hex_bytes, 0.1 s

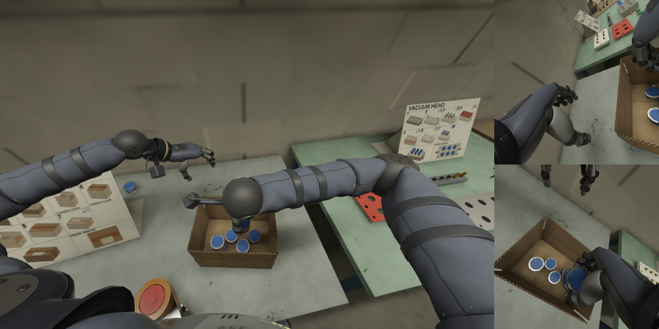R -22 472 209, 0 97 -26, 1 26 97, 48, tips 15 17 124, 21 79 125, 4 80 126, -13 73 122, -27 75 109. L -160 438 380, 14 99 10, -80 17 -58, 75, tips 15 -2 124, 21 -92 125, 4 -92 125, -13 -92 122, -27 -92 108. Base. Head 9 47. Camera 1496, 0 73 68, 100 0 0

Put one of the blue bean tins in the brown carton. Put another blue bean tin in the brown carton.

80082C888800800800A9F80080080080080080080080080080080080080080080080080080080080080036C800800800800800800800800800800800800800800800800800800800800
